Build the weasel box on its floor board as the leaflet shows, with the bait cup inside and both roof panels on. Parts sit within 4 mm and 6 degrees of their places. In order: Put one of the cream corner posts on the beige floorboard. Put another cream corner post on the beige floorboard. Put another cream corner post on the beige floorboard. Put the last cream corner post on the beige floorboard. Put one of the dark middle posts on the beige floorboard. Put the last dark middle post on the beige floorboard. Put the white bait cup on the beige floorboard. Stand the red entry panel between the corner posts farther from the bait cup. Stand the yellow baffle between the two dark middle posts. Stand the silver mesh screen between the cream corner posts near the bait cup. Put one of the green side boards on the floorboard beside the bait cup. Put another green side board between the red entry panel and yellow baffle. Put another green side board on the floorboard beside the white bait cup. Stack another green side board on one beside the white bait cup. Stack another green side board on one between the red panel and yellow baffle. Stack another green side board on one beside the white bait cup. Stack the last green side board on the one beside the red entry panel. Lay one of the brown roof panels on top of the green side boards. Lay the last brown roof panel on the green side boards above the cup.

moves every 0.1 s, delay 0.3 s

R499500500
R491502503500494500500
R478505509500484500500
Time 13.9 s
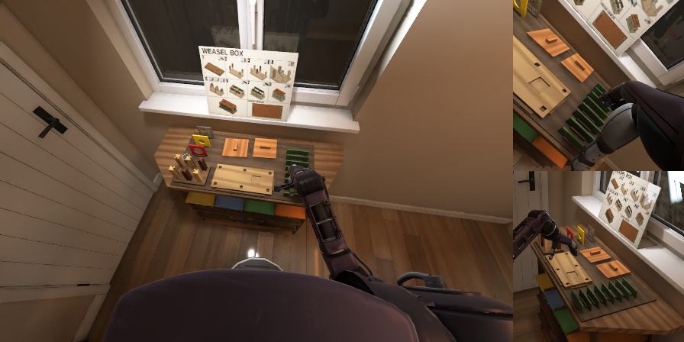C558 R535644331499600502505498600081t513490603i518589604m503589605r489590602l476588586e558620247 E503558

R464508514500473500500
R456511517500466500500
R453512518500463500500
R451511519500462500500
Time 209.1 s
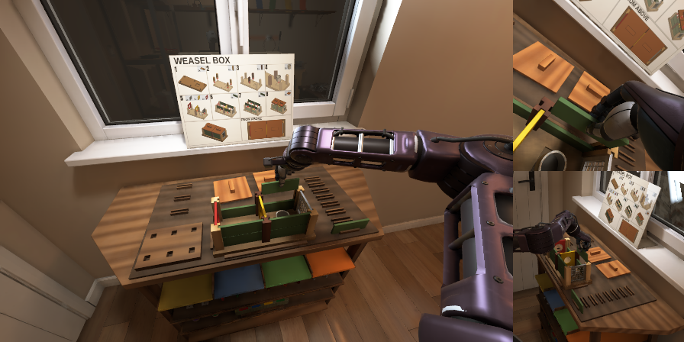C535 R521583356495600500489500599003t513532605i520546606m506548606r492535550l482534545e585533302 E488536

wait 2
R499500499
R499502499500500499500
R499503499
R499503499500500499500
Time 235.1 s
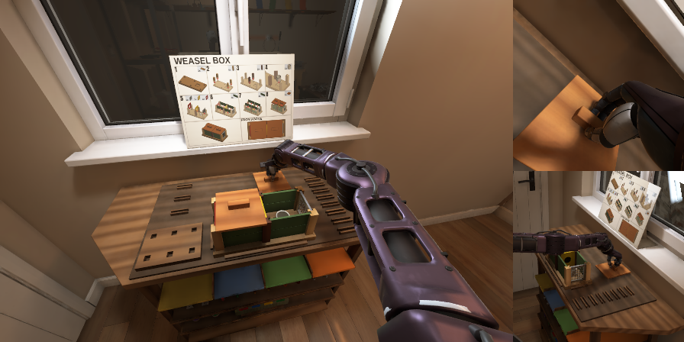C535 R518611399499600501477499597014t513527604i520553605m506553605r492534554l482533549e554554317 E488536

R500456491r500500498l500500498e511473496
R501450483e518467493
R502452472r500500498l500500498
R504459461500501500500
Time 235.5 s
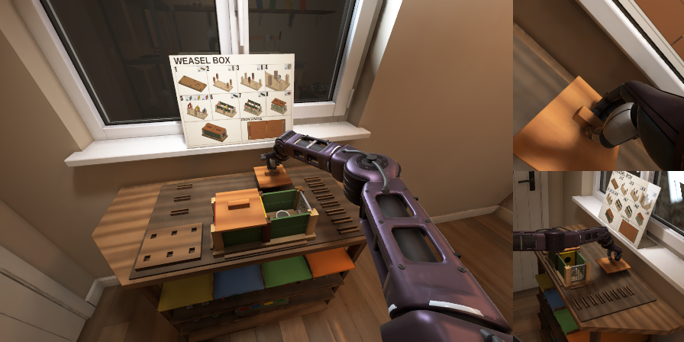C535 R518601398499600501477498597013t513527604i519553605m505553605r492534552l483533546e556550317 E488536

R505469453r500500498l500501498
R505479448499502500500
R504487444e534486478
R504493442499502500500t501516494r500501499l500501499e532490478
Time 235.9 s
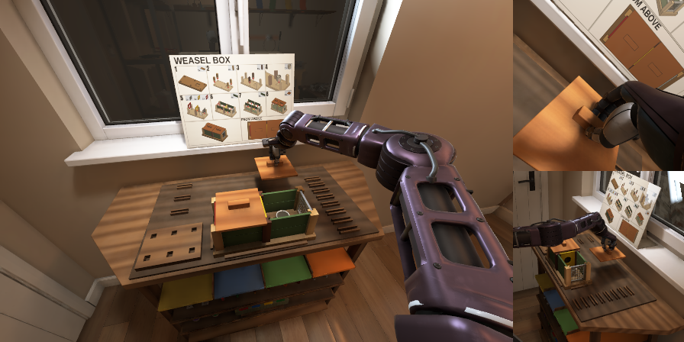C535 R520584387499600502478498598013t513527604i519553605m505553605r492533550l482533544e567537312 E488536

R505496442e530494478
R505497442499502500500e527497479
R504500448e522499482
R502504458r500501499
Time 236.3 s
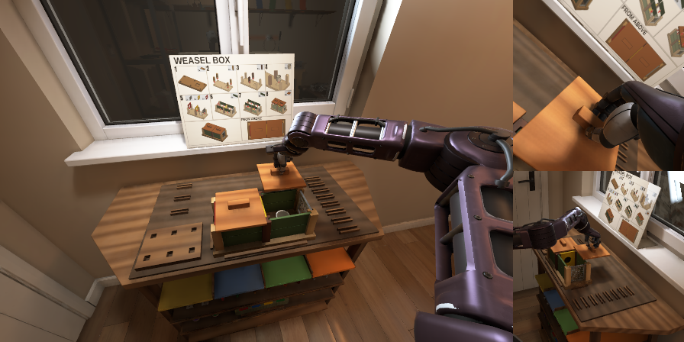C535 R522579365498600502481498598013t513527604i519553605m505553605r492534548l482534543e581531304 E488536

R501507473
R499507487
R499505496
hold
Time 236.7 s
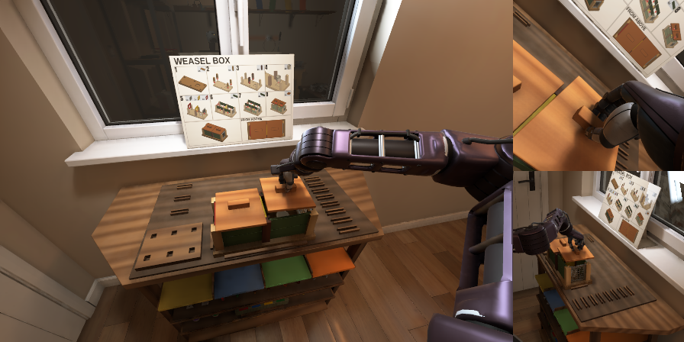C535 R523580346498600502482498598013t513527604i519553605m505553605r492535547l482535543e590531297 E488536

hold
R499499499
hold
hold
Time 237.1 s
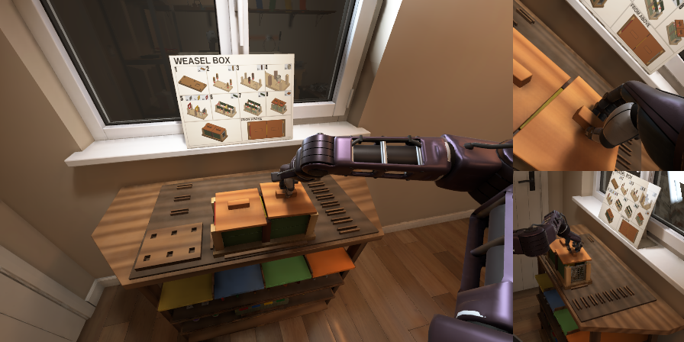C535 R524581345498600501482498598013t513527604i519553605m505553605r492535547l482535543e591532296 E488536

R497501498502499500500
R496503496503497499500
R497504496
R498504498t500516495m500491496r499501500
R499504499
R499504499
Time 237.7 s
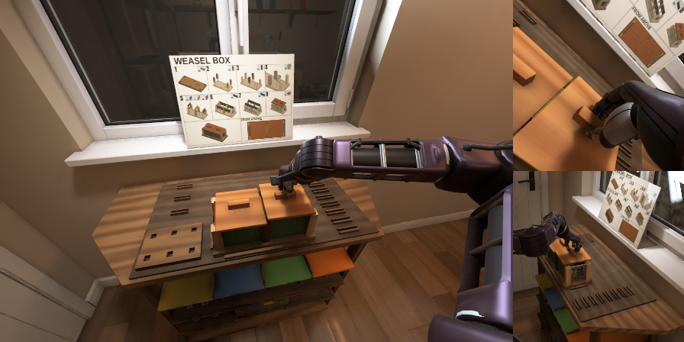C535 R523582344499600504480496598013t513527604i519553605m505553605r492535547l482535543e591532296 E488536

hold
hold
hold
R500501500500501500500
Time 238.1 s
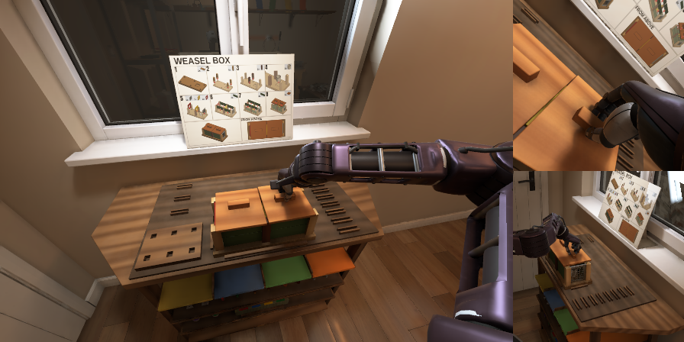C535 R523584344499600504479496598013t512527604i519553605m505553605r491536547l482535543e591533297 E488536

R500502500499502500500
R500502500
R499501500t501512496i500494498m500493497
R499499499t500504499i500498499m500498499
Rt500499500i500501500m500501500
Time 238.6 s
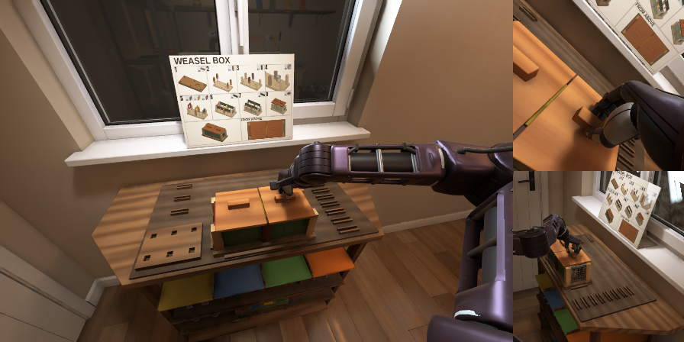C535 R523585344499600503481497598013t512527604i519553605m505553605r491536547l482535543e591534297 E488536

Rt500497500i499503500m500503500
Rt500495500i499505500m500505500
Rt500489500i500511500m500510500r500500501l500499503
Rt500491500i501508500m500508500r500498505
Ri501504500r500499504l501499505
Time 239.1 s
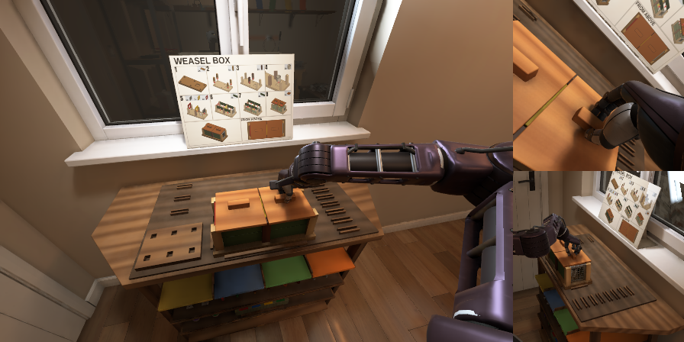C535 R523585344499600503481497598018t512524604i519555605m505555605r491536547l482535543e590534297 E488536

Rl501499502
R499492499t501500500r501499503l500500501
R499480500l500500501
R498467497t501489500i500512500m500511500r500499503l500500502e500484494
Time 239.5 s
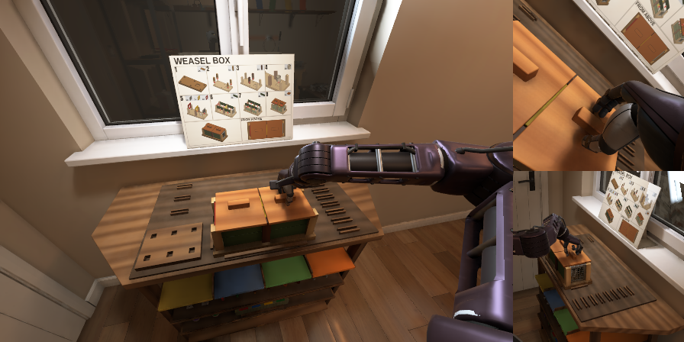C535 R523585344499600503481497598036t512515604i519563605m505564605r491535551l482533547e590534297 E488536

R497459492t500488500m500512500l501499503e499473490
R496460481e500468485
R495470468e502471482
R495480461e502475481
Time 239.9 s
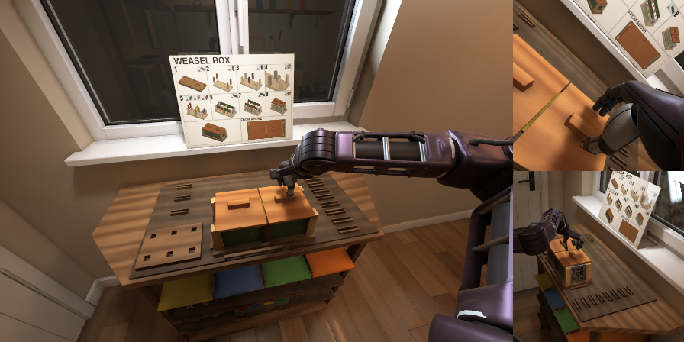C535 R523576343499600503481497598048t513510605i520570605m505570605r492533554l482533548e590531296 E488536

R495486464e501479484
R496492476
R497497488
hold
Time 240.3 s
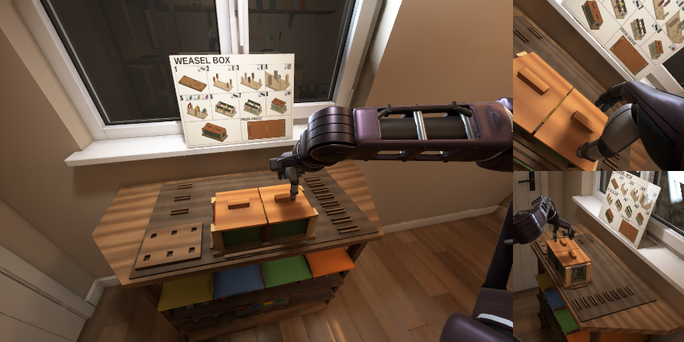C535 R521565333499600503481497598059t512503604i520575605m505576605r492533555l482532550e591519290 E488536

hold
hold
hold
hold
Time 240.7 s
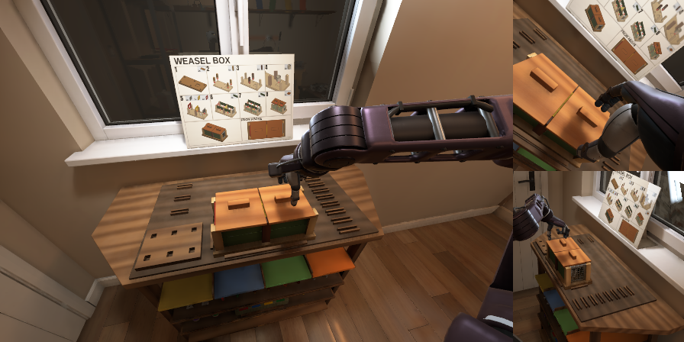C535 R521564327499600503481497598060t512503604i520575605m505576605r492533555l482532550e591516287 E488536

R498500500
hold
hold
hold
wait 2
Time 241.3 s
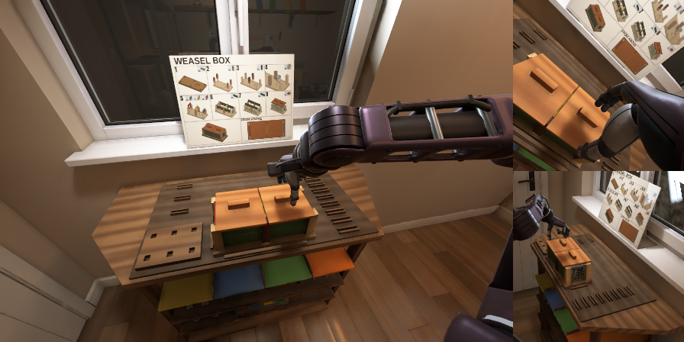C535 R520564327499600503481497598060t512503604i520575605m505576605r492533555l482532550e590516287 E488536

hold
hold
hold
hold
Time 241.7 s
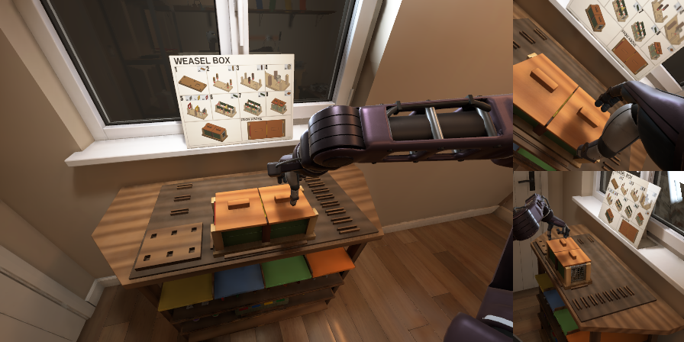C535 R520564327499600503481497598060t512503604i520575605m505576605r492533555l482532550e590516287 E488536

hold
hold
hold
hold
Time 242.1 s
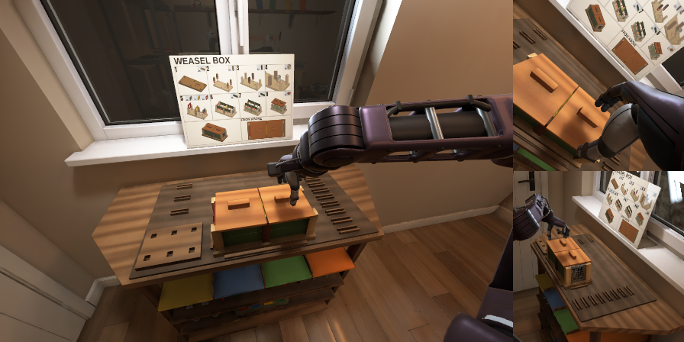C535 R520564327499600503481497598060t512503604i520575605m505576605r492533555l482532550e590516287 E488536

done
